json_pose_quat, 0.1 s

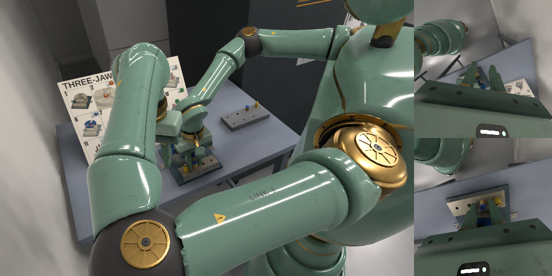R 428 63 59, 0 0 -100, 57 82 0, 25. L 400 263 277, -1 0 -100, 96 28 -1, 28. Base. Camera 136 562 685, 33 -67 -67, -90 -44 0
{"right": {"position": [0.428, 0.063, 0.059], "rotation": [0.002, -0.299, -0.954, 0.002], "gripper": 0.025}, "left": {"position": [0.400, 0.263, 0.277], "rotation": [0.005, -0.600, -0.800, 0.004], "gripper": 0.028}, "base": [0.000, 0.000, 0.000]}

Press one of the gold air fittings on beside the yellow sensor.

{"right": {"position": [0.429, 0.063, 0.060], "rotation": [0.001, -0.299, -0.954, 0.004], "gripper": 0.029}}
